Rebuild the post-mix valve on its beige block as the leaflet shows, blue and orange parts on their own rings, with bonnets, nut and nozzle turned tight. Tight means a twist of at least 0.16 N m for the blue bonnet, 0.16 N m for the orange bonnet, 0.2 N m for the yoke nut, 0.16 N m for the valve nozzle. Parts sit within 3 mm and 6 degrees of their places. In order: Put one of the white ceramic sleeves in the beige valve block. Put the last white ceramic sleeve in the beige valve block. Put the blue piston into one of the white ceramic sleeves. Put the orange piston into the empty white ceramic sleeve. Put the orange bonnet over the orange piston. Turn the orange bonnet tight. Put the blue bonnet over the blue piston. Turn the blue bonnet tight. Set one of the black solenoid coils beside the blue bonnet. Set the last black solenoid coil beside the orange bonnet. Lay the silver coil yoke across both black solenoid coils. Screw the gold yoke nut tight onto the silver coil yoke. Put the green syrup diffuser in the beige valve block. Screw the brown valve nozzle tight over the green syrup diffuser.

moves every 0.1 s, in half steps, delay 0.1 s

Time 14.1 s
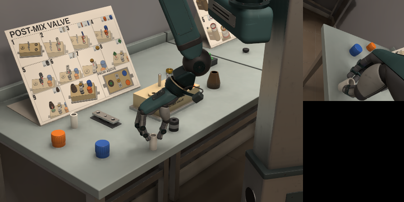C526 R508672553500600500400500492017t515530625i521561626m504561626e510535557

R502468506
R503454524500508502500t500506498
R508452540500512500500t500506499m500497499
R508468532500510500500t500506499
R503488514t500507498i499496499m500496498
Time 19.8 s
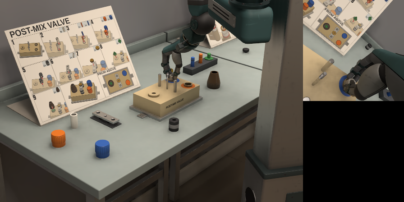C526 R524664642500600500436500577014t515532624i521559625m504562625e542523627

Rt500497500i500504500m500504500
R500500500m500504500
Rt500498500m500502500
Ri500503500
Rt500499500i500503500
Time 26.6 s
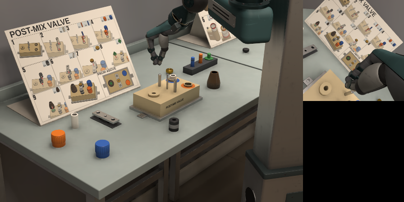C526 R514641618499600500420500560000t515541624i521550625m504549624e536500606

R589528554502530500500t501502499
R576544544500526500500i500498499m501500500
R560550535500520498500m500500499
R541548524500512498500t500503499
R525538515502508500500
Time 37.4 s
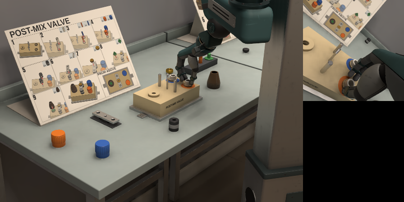C526 R536662631500600500438500578025t516527624i521567625m504567625e543525628

R508454550500510500500m500502500
R512462578500516500500t500499500
R515468599500520500500
R515476611500520500500
R518482615500520500500
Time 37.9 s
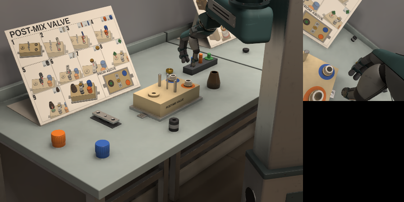C526 R539652648500600500448500586030t515524624i521569625m504569625e553512630

R518490615500518500500
R520494615502516500500
R520502615502514500500
R520510613500514500500
R517514601500512500500
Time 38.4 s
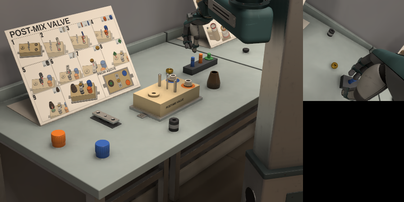C526 R543651678500600500462500592030t515524624i521569625m504569625e564511635

R514516585502508500500
R511522560502506500500
R508524536
R507518516
hold
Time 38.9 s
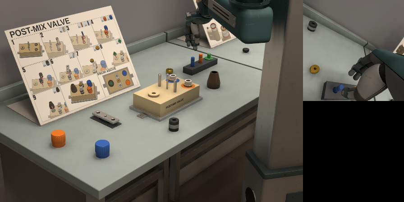C526 R546656694500600500467500595030t515524624i521569625m504569625e568520640

hold
hold
R498516500i500499500
R498534500t500504499i500497499m500498499
R498544498t500504500i500495500m500495500
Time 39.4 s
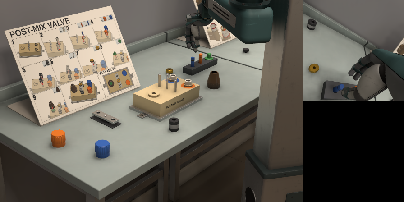C526 R546659694500600500467500595030t515524624i521569625m504569625e568522641

R500542498m500495500
R500534498t500502500i500497500m500496500
R500524500t500503500i500495500m500495500
R500512500t500503500i500495500m500495500
Rt500503500i500495500m500495500
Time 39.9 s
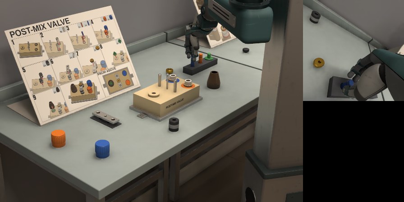C526 R545667694500600500467500595017t515529624i521562625m504562625e567530643

R500500500t500503500i500495500m500495500
Rt500503500i500495500m500495500
Rt500503500i500495500m500495500
Rt500499500i500495500m500500499
R500498500t500501499i500499499m500499499
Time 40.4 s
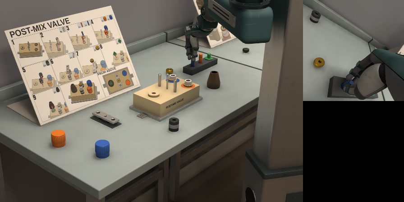C526 R545667694500600500467500595008t515532624i521555626m504556626e567531643

R500484500t500507498i499497498m500497499
R500466500t501511497i499496498m500496499
R500444496t501509498
R495432486500498500500
R484432457500494500500t500507498i500495498m501496498
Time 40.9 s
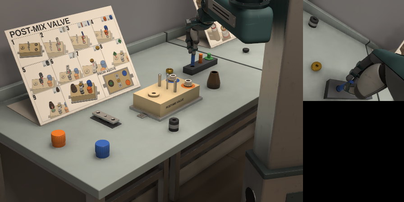C526 R545659694500600500467500594005t516534624i521554625m504556626e567525642

R472444427500488500500t500509498m501495498
R463456408498486500500t500510497i500494498
R459462400498484500500t500511497
R459470398498482500500m500494497
R459478396500480500500
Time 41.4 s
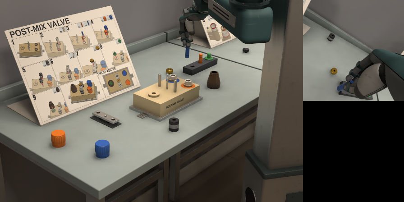C526 R538646674500600500457500590004t516535624i521553625m504556626e562509633

R457488394500478500500
R455494396498478500500
R459502406498478500500
R466506420500480500500
R475516441500486500500
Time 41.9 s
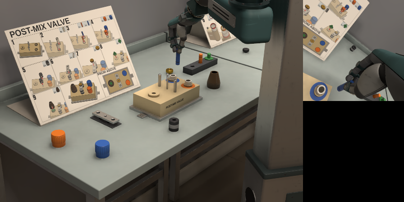C526 R527644647500600501439500579004t516535624i521552625m504556626e550504623

R482522463498492500500t499506498i499498499m501495498
R491516480
hold
R498500498i500497499
hold
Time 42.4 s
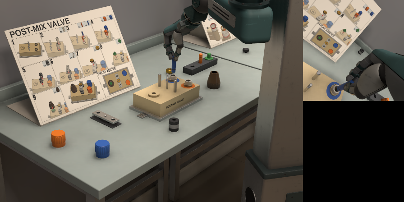C526 R525647642500600500436500577005t516535624i521553625m504556626e546506622

hold
hold
R500508502
R498514504
R498518504
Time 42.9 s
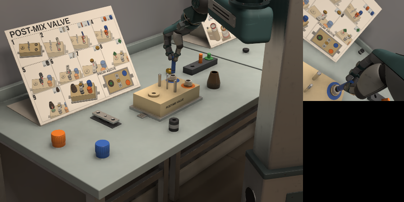C526 R525648642500600500436500577005t516535624i521553625m504556626e546507622

R500516502
R500522500
R500528498
R498530500
R500530500
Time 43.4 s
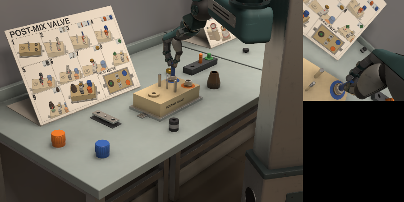C526 R524654642500600500436500577005t516535624i521553625m504556626e544512624

R498530500
R500528498
R500522498
R500512500
hold
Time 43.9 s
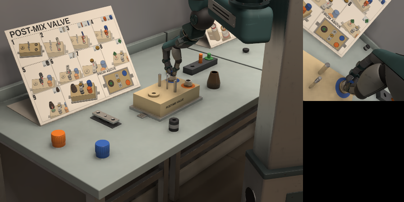C526 R524661642500600500436500577005t516534624i521553625m504556626e542520626

hold
R500502500500500500500t500504499i500499500m500497499
Rt500501500i500501500m500499500
R500500498t500498500i500502500m500502500
Rt500496500i500504500m500505500
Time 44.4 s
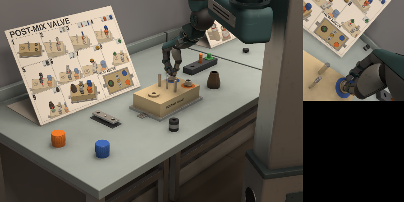C526 R524661642500600500436500577007t516533624i521554625m504556626e542520626

Rt500496500i500504500
hold
Rt500501500i500505500m500504500
Ri500505500m500503500
Rm500502500
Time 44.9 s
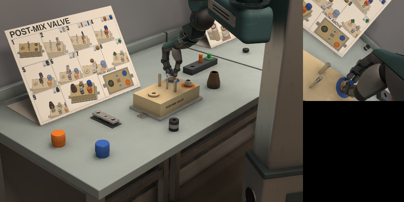C526 R524661642500600500436500577016t516530624i521559625m504562626e542520626

Rt499500500
hold
hold
R500484502
R502470504t500494500i500507500m500506499
R511458519500504500500t500493500
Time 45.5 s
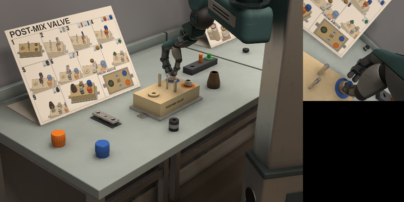C526 R524659642500600500436500577017t515531624i521562625m504564626e543519626

R520458539500510500500m500505500
R531464565500516500500
R540474582500520500500
R545482592500522500500
R547486596500522500500
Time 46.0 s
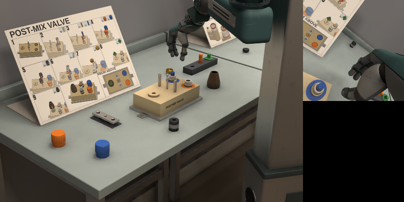C526 R531650656500600500446500584030t515524624i521569625m504569625e551510628

R549490596500520500500
R549496596500520500500
R549502596500518500500
R549506594500518500500
R549510596502516500500
